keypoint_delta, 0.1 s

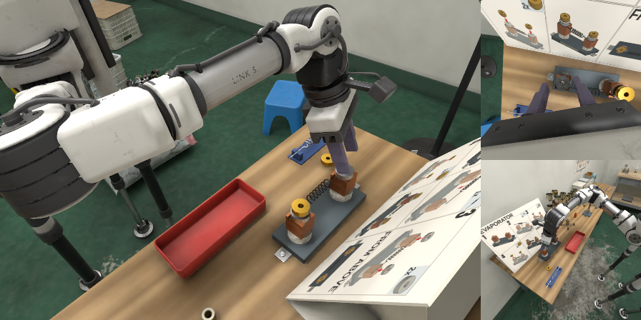R 144 408 407, 30 94 -14, -44 1 -90, 48. Camera 527, -7 70 71, 99 10 0

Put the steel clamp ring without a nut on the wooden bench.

R500504501501499499500499499
